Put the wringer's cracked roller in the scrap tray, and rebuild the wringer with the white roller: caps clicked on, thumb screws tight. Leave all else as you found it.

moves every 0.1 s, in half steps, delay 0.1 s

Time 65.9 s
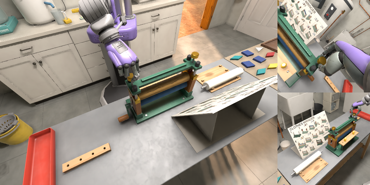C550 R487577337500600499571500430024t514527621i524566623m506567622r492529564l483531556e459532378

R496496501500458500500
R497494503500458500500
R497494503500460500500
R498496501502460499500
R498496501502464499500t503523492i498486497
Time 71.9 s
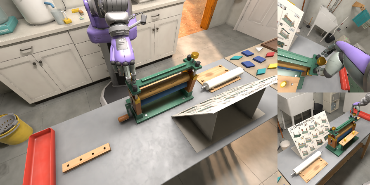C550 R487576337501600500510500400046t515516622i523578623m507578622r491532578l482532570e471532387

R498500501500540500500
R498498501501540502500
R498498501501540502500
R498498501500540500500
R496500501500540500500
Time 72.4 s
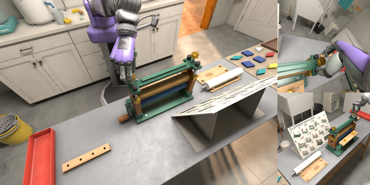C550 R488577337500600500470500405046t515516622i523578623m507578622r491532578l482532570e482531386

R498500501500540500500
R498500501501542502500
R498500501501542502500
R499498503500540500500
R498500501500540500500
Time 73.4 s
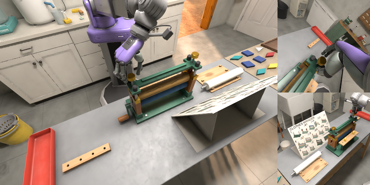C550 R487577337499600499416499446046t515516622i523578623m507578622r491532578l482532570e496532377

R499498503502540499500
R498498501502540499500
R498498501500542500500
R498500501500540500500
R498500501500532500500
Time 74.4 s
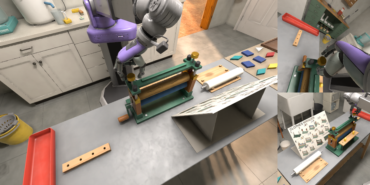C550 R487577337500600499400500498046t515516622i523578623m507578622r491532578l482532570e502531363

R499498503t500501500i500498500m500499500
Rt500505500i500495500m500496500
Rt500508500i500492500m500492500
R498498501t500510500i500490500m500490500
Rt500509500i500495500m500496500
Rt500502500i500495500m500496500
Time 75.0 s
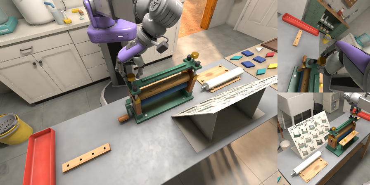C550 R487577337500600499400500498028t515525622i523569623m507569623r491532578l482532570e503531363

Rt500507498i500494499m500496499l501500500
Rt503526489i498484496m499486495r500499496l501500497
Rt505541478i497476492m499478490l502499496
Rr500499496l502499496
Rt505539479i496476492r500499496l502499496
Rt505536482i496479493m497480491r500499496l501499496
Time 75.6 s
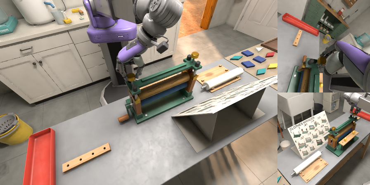C550 R488577337499600500400499498023t515528621i525566623m508567622r492530574l483531566e503531363

Rt504531486i497481495m497483494r500499496l501499496
R499498503500498500500t503525490i498485496m498487495r500499496l501500496
R499498503500492500500t503520493i498488497m500489496r500499496
R498498501500484500500t502516495i498489498m500491497r500499496l500500498
R498498501500472500500t501513496i499491498m500493498r500499496l500500498
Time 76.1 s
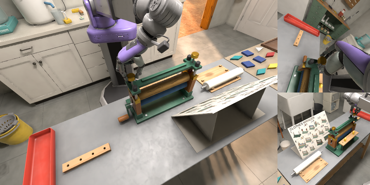C550 R488577337499600500400499494024t516528622i524567623m506567623r492529569l484530560e503531363

R499498503500464500500r500500496
R499498503500460500500l500501499
R499498503500458500500t501518494i498489497m500491497r500500497
R499498503499458498500t501522492i498486497m500489496r500500497
R499498503499460498500t501525491i498485496m500487495
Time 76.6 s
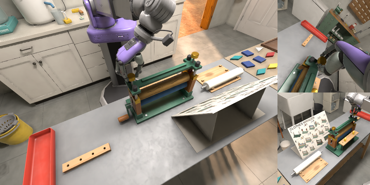C550 R488577337499600500409499458024t516527621i524567623m506567623r492528565l483531557e499531373

R499498503500460500500t502526490i498484496
R499498503500458500500t501525490
R497498503499458498500t501524491i498485496
R497498503499460498500t501523491m500488495l501500500
R499496503499460498500t501522492i498486497
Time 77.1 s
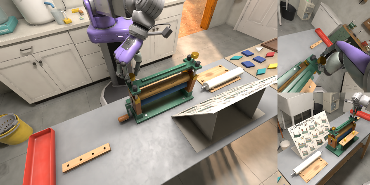C550 R488577337500600500427500431024t516528622i524566623m506567623r492528564l483531557e494532379

R499496503499460498500t501521493i498487497m500489496
R499496503499458498500t501520493
R499496503500458500500t501519493i498488497m500490496
R499496503500458500500t501517494
R497496503499460498500m500491497
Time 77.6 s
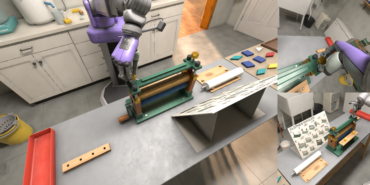C550 R488577337499600500457500410024t515528622i524566623m506567623r492528564l483531556e486532385

R496494501499460498500
R496494501499458498500t501518494m500490496
R496494501499460498500t501519493
R497494503499460498500t501520493i498488497
R497494503500460500500m500490496
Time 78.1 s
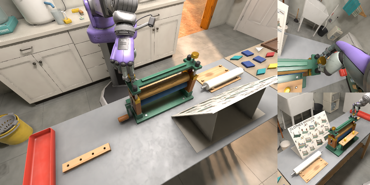C550 R488577337500600500491500400024t515527622i524566623m506567623r492528564l483531556e477532387

R499494503500458500500t502521493i498487497m500489496
R498494501499458498500
R496494501499460498500
R496494501499460498500
R496494501500460500500t501520493i498488497m500490496
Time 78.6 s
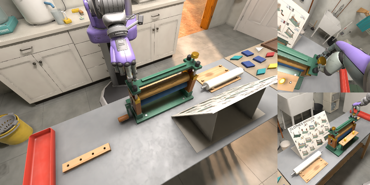C550 R487577337500600500528500404024t516527622i524566623m506567623r492528564l483531556e468532386

R496494501500460500500
R496494501500458500500
R496494501499458498500
R496496501499460498500
R497496503500460500500
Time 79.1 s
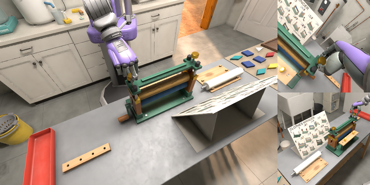C550 R487577337500600499561499421024t516527622i524566623m507566623r492528564l483531556e461532381

R497496503502458499500
R499494503502458499500
R496494501500460500500
R498494501500460500500
R498494501502460499500
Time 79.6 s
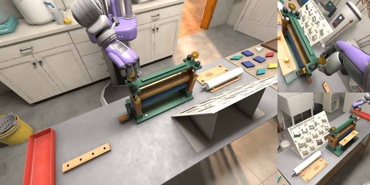C550 R487577337500600499585500448024t515527622i524566623m507567623r492528564l483531556e457531374

R498494501502460499500
R496494501500460500500
R496494501500466500500
R496494501500476500500
R496494501500488500500
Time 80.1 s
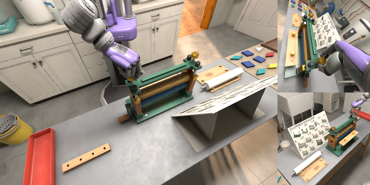C550 R487577337500600500598500478024t515527622i524566623m507567623r492528564l483531556e455531364

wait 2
Rt501515495i498491498m500493498
Rt500505498i499497499m500498499r500500499
Rt500499500i500501500m500501500r500500499
Rr499500500
Rt500499500r499500500
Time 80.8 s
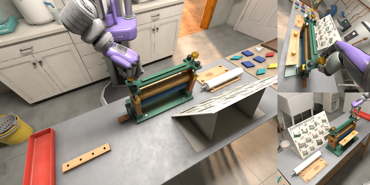C550 R487576336500600500598500481028t515525622i524568623m507568623r492528564l483531556e455531363

Ri500501500m500501500r500500499
Rt500497500i500502500m500503500r500500499
Rt500494500i500508500m500507500r500500503l500499503
Rt500492500i500510500m500508500r500499505l499500508
Rt500495500i500507500r499502508l500500507
Rr499501506l500502509
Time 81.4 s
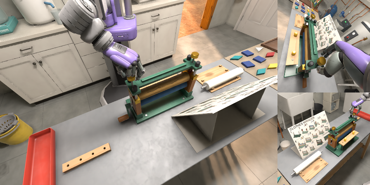C550 R487576337500600500598500481043t515518622i524577623m507577623r492528569l482530561e455530363

Rl500502507
Rr500501503
Rr500501503
Rr500501502l500501502
Rr500501502l500501502
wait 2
R498498501500508500500
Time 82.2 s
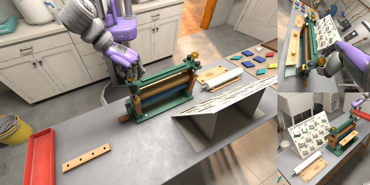C550 R487576337500600500598500481046t515517622i524578623m507578623r492531578l482533570e455531363

R498498501500518500500
R499498503499528498500
R499500503499536498500
R499500503500540500500
R497498503500540500500
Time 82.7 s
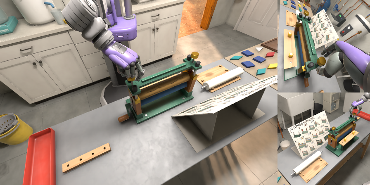C550 R487576336501600500593499464046t515517622i524578623m507578623r492531578l482533570e455531367

R497498503500542500500
R497498503498540501500
R497498503498540501500
R497498503500540500500
R498498501500542500500
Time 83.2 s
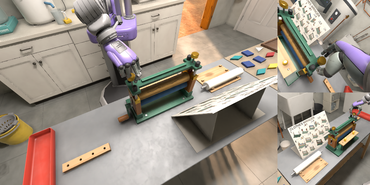C550 R487576337500600500574500433046t515517622i524578623m507578623r492531578l482533570e458531377

R498498501498540501500
R498498501498540501500
R498498501500540500500
R500498500500540500500
R498498501498542501500
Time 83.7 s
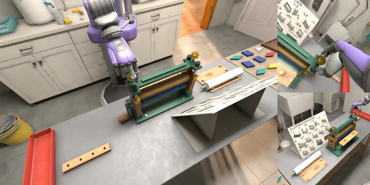C550 R487577337501600500545500411046t515517622i524578623m507578623r492531578l482533570e464531383

R499498503498542501500
R499500503500540500500
R498500501500540500500
R498500501500540500500
R499498503500540500500
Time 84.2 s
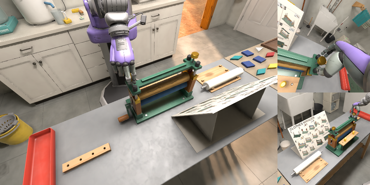C550 R487577337501600500510500400046t515517622i524578623m507578623r492531578l482533570e471532387

R499498503501540502500
R498498501501542502500
R498498501500542500500
R498498501500540500500
R498500501500540500500
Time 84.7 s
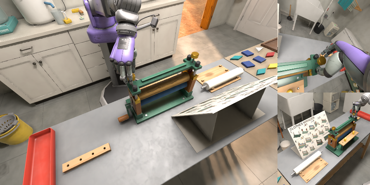C550 R487577337501600500473500404046t515517622i524578623m507578623r492531578l482533570e480531387

R498500501501540502500
R499498503501540502500
R498498501500540500500
R498498501500540500500
R498500501500540500500
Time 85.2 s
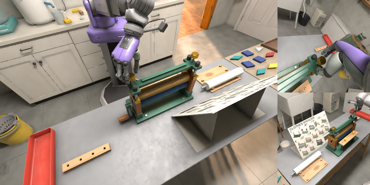C550 R487577337500600499441500419046t515517622i524578623m507578623r492531578l482533570e488531383

R498498501501540502500
R498498501501542502500
R498498501500542500500
R498498501500540500500
R496498501500540500500
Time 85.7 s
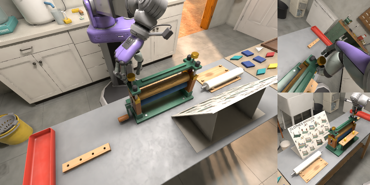C550 R487577337500600499416499447046t515517622i524578623m507578623r492531578l482533570e496531377

R498498501502540499500
R498498501502540499500
R499498503500540500500
R499498503500540500500
R499498503500532500500
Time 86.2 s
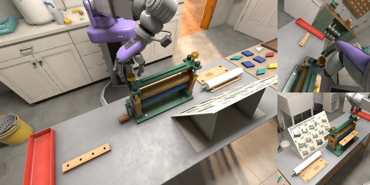C550 R487577337500600499402500480046t515517622i524578623m507578623r492531578l482533570e501531368

R498498501502522499500
R497498503502512499500
hold
hold
R498498501
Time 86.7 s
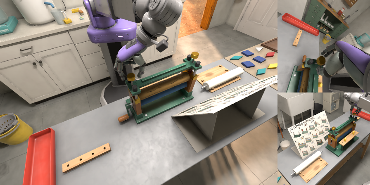C550 R487577337500600500400500498046t515517622i524578623m507578623r492531578l482533570e502530363

Rt500501500i499496500m500498500
Rt500505500i499493500m500494500
Rt500508500i500492500m500491500
Rt500510500i500492500m500494500
Rt500509500i500493500m500494500
Rt500503500m500495500
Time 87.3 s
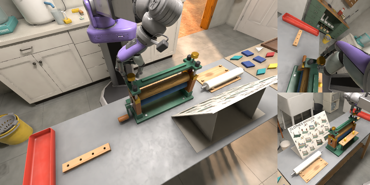C550 R487577337500600500400500497029t515525622i524569623m507569623r492531578l482533570e502530363

Rt500507497i499492498m499495498r500500499
Rt502524490i498484496m499488495r500499496l501499497
Rt504534484i497479494m499484493
Rt504531486i497481494m500487494r500499496l502499496
Rt503524491i498483496m500490496r500499496l502500496
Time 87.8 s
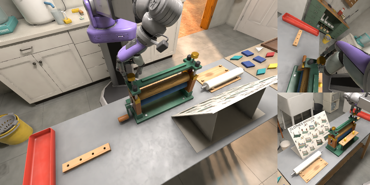C550 R487577337500600500400500497023t515527621i524567623m506565622r492530575l482532567e502531363

Rt502520493i498485497m500492497r500499496l502500496
Rt502518494i498486497m500493498r500499496l501499496
Rt501514496i498489498m500495499r500499496l500499496
R498498501500492500500t501512497i499490498m500496499r500499496l500499496
R498500501500482500500t501511497i499491498m500497499r500499496
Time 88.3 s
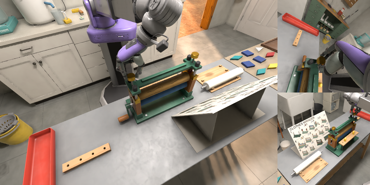C550 R487577337500600500400500497024t515527622i524567623m506565623r492529570l483531560e502530363

R498500501500472500500t501510497r500499496l500500498
R498500501500464500500r500500496l500501498
R498500501498460501500t501514496i498489498m500495498
R498498501498458501500t502520494i498487497m500493497
R498498501499458498500t503524491i497484496m500491496r500501498
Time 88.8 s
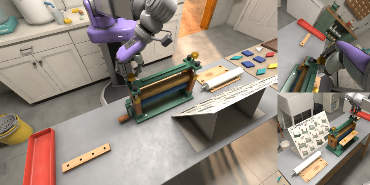C550 R487577337499600500405499469024t515526622i524567623m506565622r492528565l483531557e500531370

R498500501499460498500t503520493i498486497m500492497
R498498501500460500500t502515495i498488497m500495498
R498498501500460500500t502516495m500494498
R498498501499460498500t502518494i498486497m500493498
R500498500499460498500t502515495i498488497m500494498
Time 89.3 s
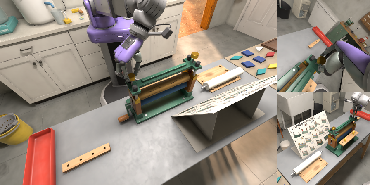C550 R487577337499600500422500437024t515527621i524567623m506566622r492529564l483531556e495531378

R500498500500458500500
R501498502500458500500t503516495i498487497
R499498503499460498500t504519494i498486497m499492497
R499496503499460498500t504523492i498484496m499490496
R499496503499458498500t504524491i497483496
